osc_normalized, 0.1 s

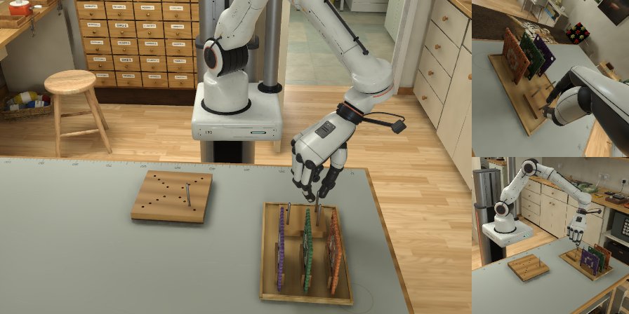R 597 230 82, 0 0 -100, 45 -89 0, 0, tips 22 51 175, 23 82 177, 9 62 103, -14 57 92, -30 56 83. Base. Camera 1461 37 772, -83 0 -56, 0 100 1

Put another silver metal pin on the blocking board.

[0.003, 0.000, -0.002, 0.000, 0.000, 0.000, 1.00, 0.000, 0.032, -0.008, 0.007, -0.038, -0.007, 0.000, -0.001, -0.022, 0.000, 0.000, -0.021, -0.004, 0.007, -0.016, 0.000, 0.000, 0.000]
